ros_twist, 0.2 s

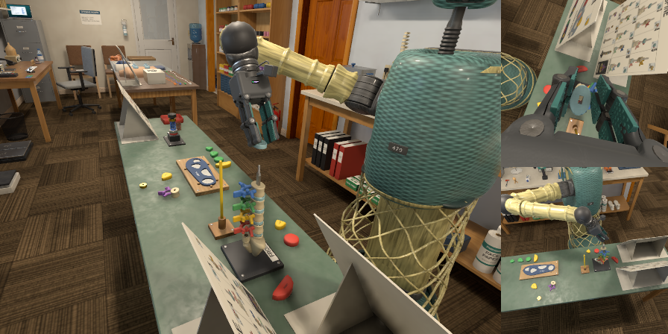R 690 -102 1096, 10 54 -83, 98 -18 0, 32. Base. Camera 1103 365 1316, -57 -70 -44, -78 62 3

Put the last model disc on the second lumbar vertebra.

twist: {linear: {x: 0.036, y: 0.056, z: -0.116}, angular: {x: 0.00, y: 0.00, z: 0.00}}
gripper: {position: 0.022}
cmd_vel: {linear: {x: 0.000, y: 0.000}, angular: {z: 0.00}}
